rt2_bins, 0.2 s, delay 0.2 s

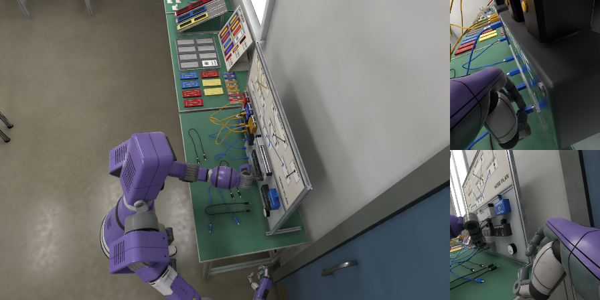R 473 -264 121, -10 86 -50, 80 37 47, 12, tips 18 28 106, 18 66 108, 6 43 74, -10 40 66. L 577 250 53, 31 2 -95, 0 -100 -2, 0, tips 15 -39 106, 18 -59 108, 6 -45 63, -10 -43 56. Base. Camera 167 -446 1576, 17 50 -85, 98 -19 8

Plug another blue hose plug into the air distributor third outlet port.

0 128 128 128 128 128 128 223 128 128 128 128 128 128 128 128 128 128 128 128 129 127 128 128 125 127 255 128 128 128 128 128 128 128 128 128 128 128 128 128 128 128
